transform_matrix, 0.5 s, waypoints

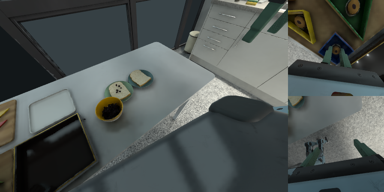R 323 -447 332, 0 0 -100, 0 -100 0, 110. L 304 424 33, 0 0 -100, 65 -76 0, 24. Base. Camera 211 -33 440, 52 -26 -81, -45 -89 0
right matrix: 1.000 0.000 0.000 0.323 0.000 -1.000 0.000 -0.447 0.000 0.000 -1.000 0.332; gripper: 0.110
left matrix: 0.764 0.645 0.001 0.304 0.645 -0.764 0.000 0.424 0.001 0.001 -1.000 0.033; gripper: 0.024
base: 0.000 0.000 0.000

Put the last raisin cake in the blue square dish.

left matrix: 0.764 0.645 -0.004 0.304 0.645 -0.764 -0.005 0.425 -0.006 0.001 -1.000 0.028; gripper: 0.039
